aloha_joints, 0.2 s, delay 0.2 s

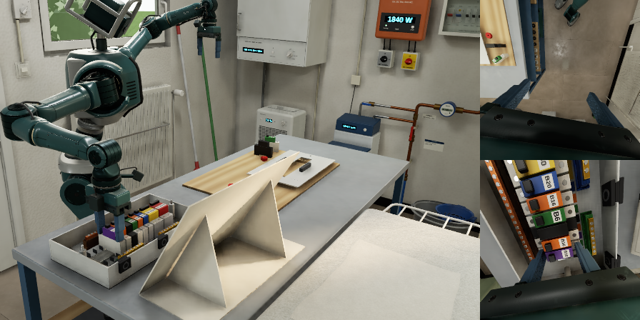R joints 100 129 -103 93 -97 85 -82, 106 -669 66, 0 0 -100, 74 -68 0, 56. L joints 139 51 -114 81 -63 110 -117, 447 343 392, 0 0 -100, -57 82 0, 110. Torso joints 422. Base. Camera 249 -1694 624, 16 93 -34, 99 -16 4
[2.428, 0.895, -1.991, 1.417, -1.098, 1.917, -2.037, 1.00, 1.744, 2.255, -1.799, 1.628, -1.687, 1.482, -1.436, 0.51, 0.422, 0.000, 0.000, 0.000]

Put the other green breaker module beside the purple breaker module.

[2.427, 0.896, -1.991, 1.417, -1.098, 1.917, -2.037, 1.00, 1.734, 2.255, -1.778, 1.634, -1.680, 1.499, -1.434, 0.51, 0.422, 0.000, 0.000, 0.000]
